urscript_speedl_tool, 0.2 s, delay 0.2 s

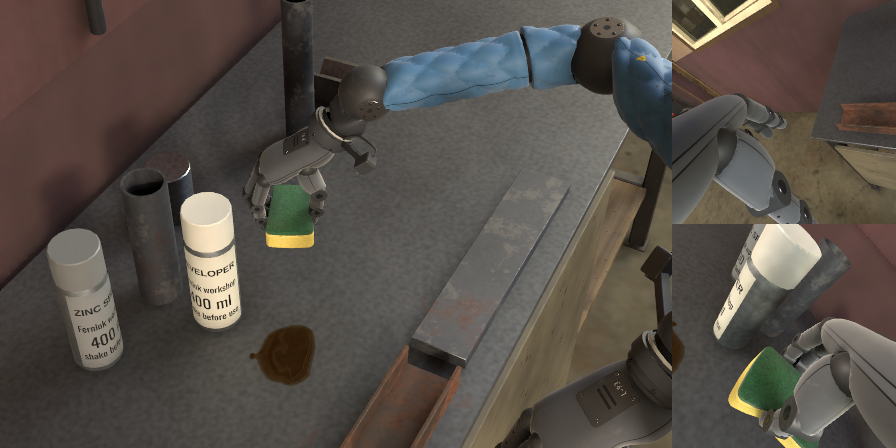R -69 992 1072, -1 100 1, -100 -1 -3, 45, tips 17 14 124, 26 76 125, 6 75 125, -15 72 121. L 183 758 499, 0 100 0, 96 0 29, 96, tips 17 13 122, 29 -106 124, 6 -107 125, -18 -107 121. Camera 1097, 0 69 73, 100 0 0

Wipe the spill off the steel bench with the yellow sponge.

speedl(in_tool([0.139, -0.035, 0.021, -0.02, 0.01, -0.70]), a=5) # right
rq_move(173) # right
set_thumb([0.000, 0.000, 0.000]) # right
set_index([0.001, 0.007, 0.002]) # right
set_middle([0.000, 0.000, 0.000]) # right
set_ring([0.000, 0.000, 0.000]) # right
speedl(in_tool([0.001, -0.002, 0.001, 0.00, 0.00, 0.00]), a=5) # left
rq_move(0) # left
set_thumb([0.000, 0.000, 0.000]) # left
set_index([0.000, 0.000, 0.000]) # left
set_middle([0.000, 0.000, 0.000]) # left
set_ring([0.000, 0.000, 0.000]) # left
